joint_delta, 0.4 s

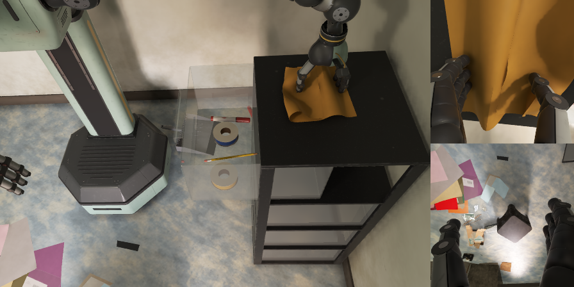R joints 121 -8 -116 70 -71 39 78, 554 77 938, 0 0 -100, 0 100 0, 126, tips 0 -75 145, 23 74 147, 0 74 147, -23 74 147. L joints -25 122 -57 54 -6 65 -161, 253 864 902, 0 -2 -100, 14 -99 2, 89, tips 0 51 150, 23 -56 150, 0 -56 151, -23 -57 151. Torso joints 609. Camera 896 646 1560, -57 -7 -82, -2 100 -8

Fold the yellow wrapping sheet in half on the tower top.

R501499500498499501499500 L486490506484502496501473t500482495i500512497m500511497r500511497
